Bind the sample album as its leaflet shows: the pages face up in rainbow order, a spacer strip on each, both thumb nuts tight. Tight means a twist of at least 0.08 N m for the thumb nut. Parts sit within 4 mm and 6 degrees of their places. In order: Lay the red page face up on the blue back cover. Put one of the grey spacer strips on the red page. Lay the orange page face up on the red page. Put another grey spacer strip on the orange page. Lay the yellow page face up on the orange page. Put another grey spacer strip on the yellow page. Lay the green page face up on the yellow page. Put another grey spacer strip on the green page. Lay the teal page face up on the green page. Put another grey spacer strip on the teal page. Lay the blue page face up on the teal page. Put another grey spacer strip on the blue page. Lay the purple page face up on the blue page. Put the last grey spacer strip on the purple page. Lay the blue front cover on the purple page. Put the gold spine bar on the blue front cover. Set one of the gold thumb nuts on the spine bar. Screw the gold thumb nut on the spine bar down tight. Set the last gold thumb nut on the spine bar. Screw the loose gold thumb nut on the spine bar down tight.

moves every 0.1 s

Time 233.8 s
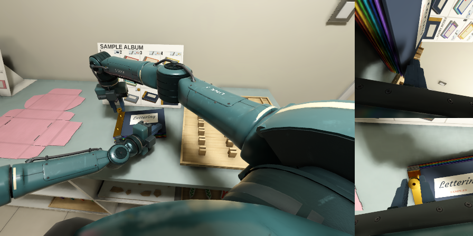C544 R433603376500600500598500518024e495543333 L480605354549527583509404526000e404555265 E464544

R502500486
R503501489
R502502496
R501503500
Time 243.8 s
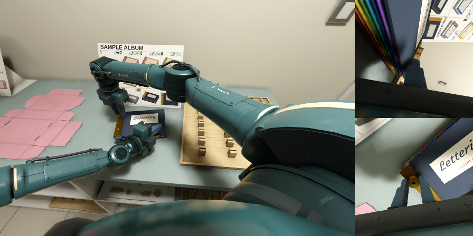C544 R435606371500600500589500455024e500545336 L480606354549527583509404526000e404555265 E464544

R500500500500554500500
R500500500500554500500
R500500500500554500500
R500500500500554500500e501504499
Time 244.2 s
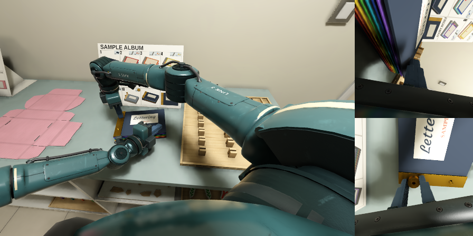C544 R435606371500600500532500405024e500545336 L480606354549527583509404526000e404555265 E464544

R500500500500554500500
R500500499500555500500
R500500499500555500500
R500500499500554500500
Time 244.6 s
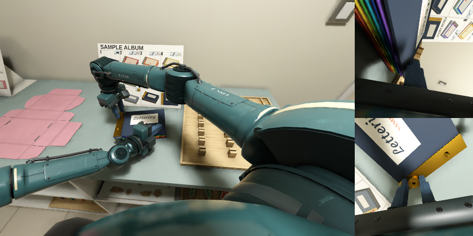C544 R435606370500600500455500411024e500546336 L480606354549527583509404526000e404555265 E464544

R500500499500554500500
R500500499500554500500
R500500499500554500500
R500500499500554500500
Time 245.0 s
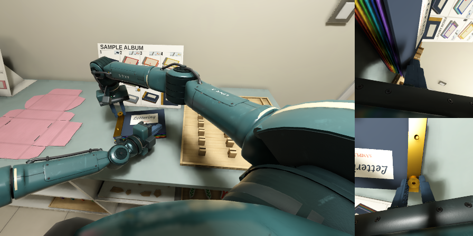C544 R434606370500600500405500469024e500547336 L480606354549527583509404526000e404555265 E464544

R500500499500554500500
R500500499500554500500
R500500499500554500500
R500500499500554500500
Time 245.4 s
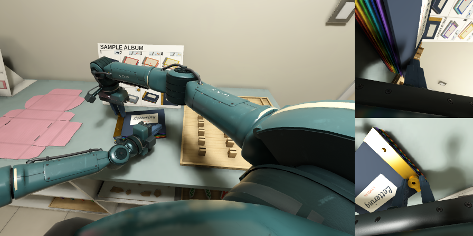C544 R433606370500600501411500545024e501547336 L480606354549527583509404526000e404555265 E464544

R500500499500554500500
R500499499500554500500
R500499500500554500500
R500499500500554500500
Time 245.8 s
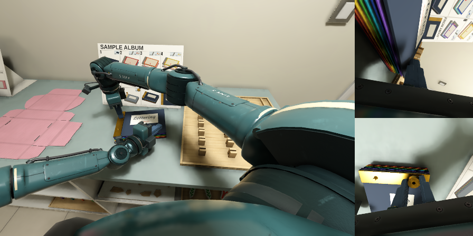C544 R433606371500600501469500595024e501548336 L480606354549527583509404526000e404555265 E464544

R499499500500550500500
R499499500500532500500
R499499500500513500500
hold
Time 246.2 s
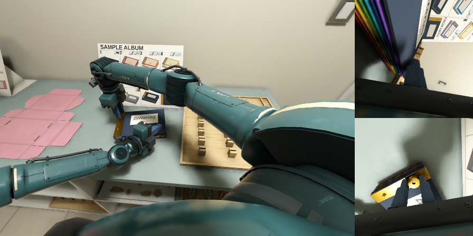C544 R433606371501600500517500599024e500548336 L480606354549527583509404526000e404555265 E464544

hold
R500499500500499500515
R500499500500499500508
hold
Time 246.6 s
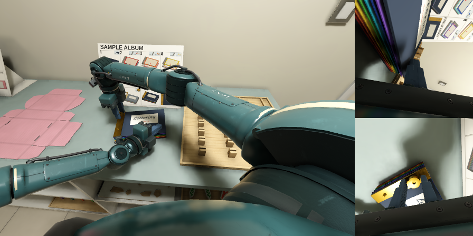C544 R433606371500600500516500599030e500548336 L480606354549527583509404526000e404555265 E464544

hold
R500500500500497500500
R500500501500479500500
R500501501500458500500
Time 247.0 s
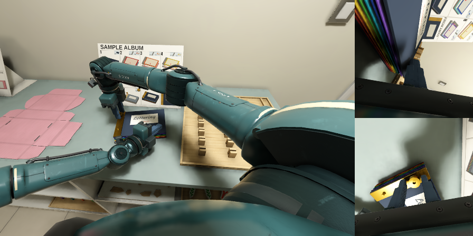C544 R433606371500600500505500600032e500548336 L480606354549527583509404526000e404555265 E464544

R500501500500448500500
R500500500500446500500
R500500500500446500500
R500500500500446500500
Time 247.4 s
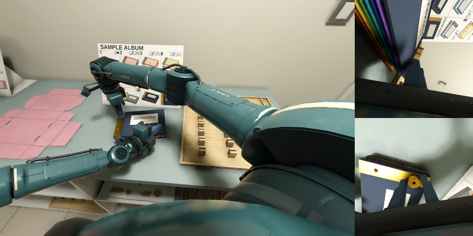C544 R433606370500600500434500575032e501547336 L480606354549527583509404526000e404555265 E464544

R499500500500446500500
R499500501500446500500
R499501500500446500500
R500501500500446500500
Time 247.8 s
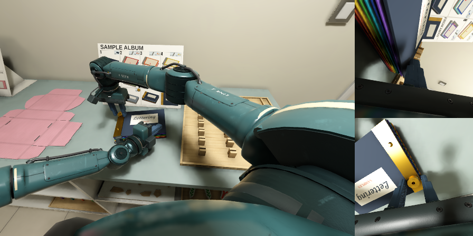C544 R433606370500600500400500507032e500547336 L480606354549527583509404526000e404555265 E464544

R501500500500445500500
R501500500500446500500
R500500500500446500500
R500500501500446500500
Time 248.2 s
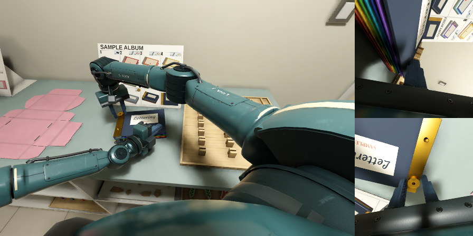C544 R434606370500600500425500434032e501546336 L480606354549527583509404526000e404555265 E464544

R500500501500446500500
R500501500500446500500
R500500500500446500500
R500500500500446500500
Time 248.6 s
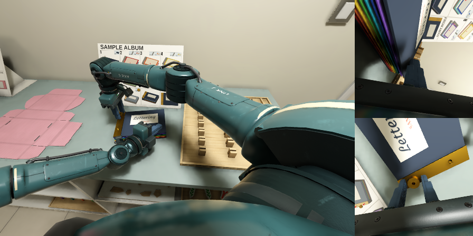C544 R435606370500600500494500400032e501546336 L480606354549527583509404526000e404555265 E464544

R500500500500446500500
R500500500500446500500
R500500501500446500500
R500500500500446500500
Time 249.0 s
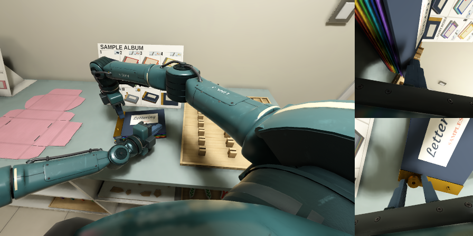C544 R435606371500600500566500425032e501545336 L480606354549527583509404526000e404555265 E464544

R499500500500446500500
R500500500500446500500
R500500500500446500500
R501500500500446499500
